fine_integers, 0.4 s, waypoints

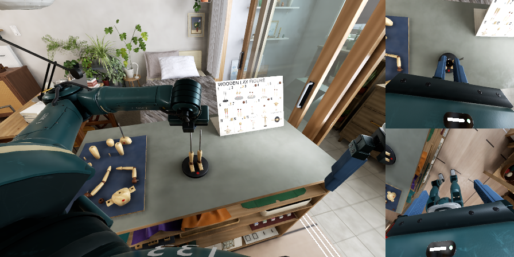R 327 -134 363, 0 0 -100, 0 -100 0, 110. L 452 268 254, 50 30 -81, 52 -86 1, 18. Base. Head 31 38. Camera 103 44 571, 67 41 -62, 52 -86 0
32659,-13354,36286,-31400,10,-6,11000,45177,26845,25422,-27441,-7647,-8845,1792,0,0,0,5446,6709

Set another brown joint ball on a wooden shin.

32642,-13304,36304,-31398,10,-5,11000,45257,26462,24943,-27463,-7658,-8844,1207,-33,0,3,5440,6710
